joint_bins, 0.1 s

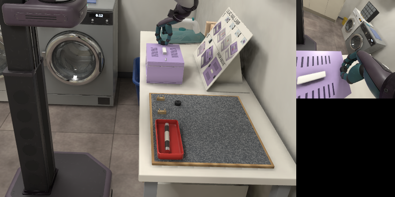R joints 9 86 59 68 -34 67 -105, 492 254 125, 0 -1 -100, -78 62 -1, 17, tips 14 29 124, 24 62 125, 5 61 125, -9 40 59, -21 40 54. Torso joints 878. Base. Camera 369 -1260 685, 4 86 -50, 100 -1 5

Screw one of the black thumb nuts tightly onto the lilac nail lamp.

133 118 119 147 133 90 162 7 128 128 128 128 128 128 128 128 128 128 128 128 128 128 128 128 128 128 128
